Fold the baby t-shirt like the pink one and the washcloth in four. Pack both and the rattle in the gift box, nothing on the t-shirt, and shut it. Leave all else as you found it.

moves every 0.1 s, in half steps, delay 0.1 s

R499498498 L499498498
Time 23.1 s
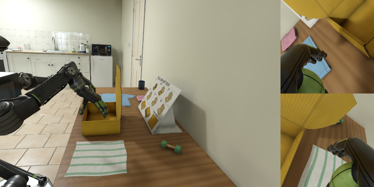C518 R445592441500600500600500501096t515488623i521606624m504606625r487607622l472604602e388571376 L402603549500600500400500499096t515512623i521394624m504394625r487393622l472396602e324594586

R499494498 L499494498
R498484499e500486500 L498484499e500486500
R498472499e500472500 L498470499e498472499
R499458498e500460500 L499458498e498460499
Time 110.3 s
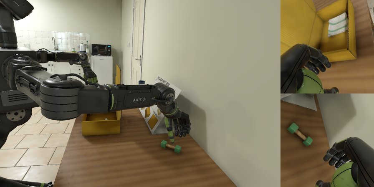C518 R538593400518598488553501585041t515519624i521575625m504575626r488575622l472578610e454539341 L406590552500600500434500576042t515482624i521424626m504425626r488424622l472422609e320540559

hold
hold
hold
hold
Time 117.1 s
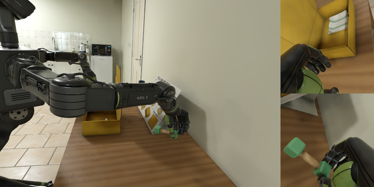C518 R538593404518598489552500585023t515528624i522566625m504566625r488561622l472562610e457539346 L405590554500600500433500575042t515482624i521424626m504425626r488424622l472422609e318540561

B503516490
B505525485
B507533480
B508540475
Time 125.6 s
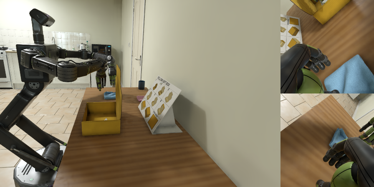C518 R426592555506600500469502595039t515520624i521574626m504574626r488574622l472576610e409547462 L440600622506600502474500597052t515487624i521420626m504419626r488420621l472417609e364544672

R506528602e531516592 L567542471503494490500
R508530600 L548526479503494490500
R509530607 L524514490
R507532610
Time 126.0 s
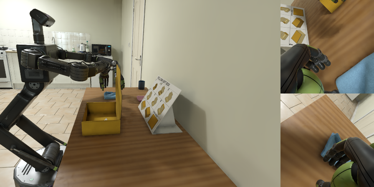C518 R427598577505600501469500595039t515520624i521574626m504574626r488574622l472576610e416550482 L455609617512599504469500595052t515487624i521420626m504419626r488420621l472417609e375548662

R508534609 L498496499
R509532598e497514605
R508524581
R504514557
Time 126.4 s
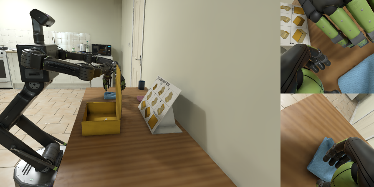C518 R429606601505600501469501595039t515520624i521574626m504574626r488574622l472576610e417554506 L456609617514599505469500595052t515487624i521420626m504419626r488420621l472417609e375549662

R503506526
R501500504
hold
hold
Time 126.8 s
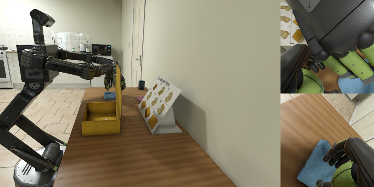C518 R430608609505600501469500595039t515520624i521574626m504574626r488574622l472576610e416555514 L456609617514599505469500595052t515487624i521420626m504419626r488420621l472417609e375549662

hold
hold
R499500496 L499498498
R500500494
hold
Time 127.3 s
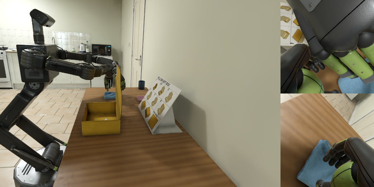C518 R430608609505600501469500595039t515520624i521574626m504574626r488574622l472576610e416555514 L456609617514599505469500595052t515487624i521420626m504419626r488420621l472417609e375549661

hold
hold
R498526499500502500500t500493500i500506500m500507500r500507500l500507500 L497524497500502500500
R500556500500504500500 L495554494500504500500
R500578500500504500500 L495570494500506500500
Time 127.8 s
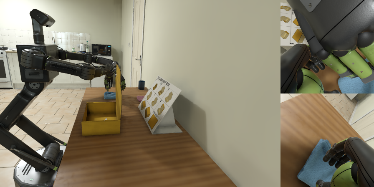C518 R430610609505600502470500595041t515519624i521575626m504575626r488575622l472577610e415556514 L456611616514599505469500595052t515487624i521420626m504419626r488420621l472417609e375550661

R502578501500504500500 L497568495
R498562499e488528513 L497554497500502500500e508528481
R499538498501502498500 L498536499500502500500e506516485
R499516498 L499514498
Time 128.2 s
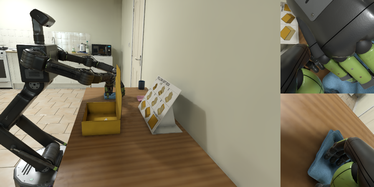C518 R431626609505600501472500596052t515513624i521580626m504581625r488581621l472583610e412564516 L456626616513599504472500596052t515487624i521420626m504419626r488420621l472417609e376558658

hold
L498504499t501500500
Ri500501500
hold
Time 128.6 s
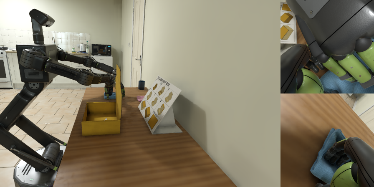C518 R431627609505600502473499596051t515513624i521579625m504580625r488581621l472583610e412565517 L456628616514599504473500596052t514487624i521420626m504419626r488420621l472417609e377558657

Rt500506500i500495500m500495500r500495500l501497499 Lt501495500i500506499m500506499r500505500l500504500
R499508496t500506500
Rr500495500l500497500 Lr500505500l500504500
Rt500504500i500495500m500495500r500495500l500495500 L496504499t501495500i500505500m500505500r500505500l500504500
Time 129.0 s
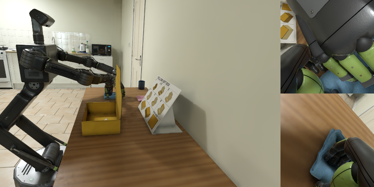C518 R430627610505600503473499596044t515518624i521577625m504577625r488577622l473580609e412565517 L456628616514599504473500596045t514485624i521425625m504424625r488424622l472421609e377558657

Rt500504500i500495500r500495500l500494500 Lr500505500l500504500
Rm500495500r500495500 Lt501500500i500504500m500504500r500505500l500504500
Rt500504500i500495500m500496500r500495500l500495500 Li500504500m500504500r500505500l500504500
Rt500504500m500496500r500495500l500495500 Li500504500m500504500r500505500l500505500
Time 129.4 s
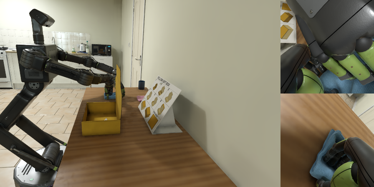C518 R430627610505600503473499596037t515522624i521574625m504573625r488572622l473574609e412565517 L456628616514599504473500596040t514484624i521429625m504429625r488429622l472425609e377558657

Rt500504500i500495500m500496500r500495500l500495500 Li500504500m500504500r500505500l500505500
Rt500504500i500495500m500496500r500495500l500495500 Li500504500m500504500r500505500l500505500
Rt500505500i500495500m500496500r500495500l500495500 Li500504500m500504500r500505500l500505500
Rt500505500i500495500m500496500r500495500l500495500 Li500504500m500504500r500505500l500505500
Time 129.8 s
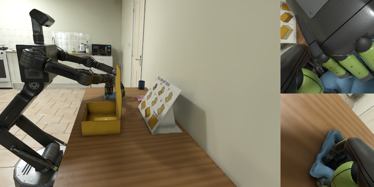C518 R431627610505600503473499596030t515526625i521570625m504570625r488566622l473568609e412565517 L456628616514599504473500596036t514485624i521434625m504434625r488436622l472431609e377558657

Rt500505500i500495500m500501500r500495500l500495500 Li500504500m500504500r500505500l500506500
Rt500505500i500494500r500495500l500495500 Li500504500m500504500r500505500l501506500
Rt500505500i500494500r500495500l500495500 Li500504500m500504500r500505500l501506500
Rt500505500i500499500r500495500l500495500 Li500504500m500505500r500505500l500506500
